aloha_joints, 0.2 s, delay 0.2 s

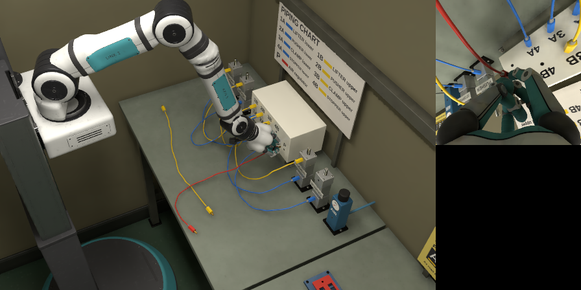R joints 23 60 102 -32 -24 15, 676 -203 127, 65 -4 -76, 75 -5 65, 24, tips 0 32 90, 10 -1 145, -3 -11 124, 9 -14 107, -10 -1 145. Torso joints 940. Base. Camera -77 -1137 1398, 34 60 -73, 87 -49 0
[0.402, 1.046, 1.775, -0.551, -0.423, 0.256, 0.15, 0.000, 0.032, 0.090, 0.010, -0.001, 0.145, -0.003, -0.011, 0.124, 0.009, -0.014, 0.107, -0.010, -0.001, 0.145, 0.940, 0.000, 0.000, 0.000]

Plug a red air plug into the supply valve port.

[0.378, 1.111, 1.702, -0.530, -0.387, 0.259, 0.19, 0.000, 0.028, 0.100, -0.003, 0.000, 0.138, -0.012, -0.016, 0.111, 0.012, -0.016, 0.094, 0.004, 0.000, 0.137, 0.940, 0.000, 0.000, 0.000]
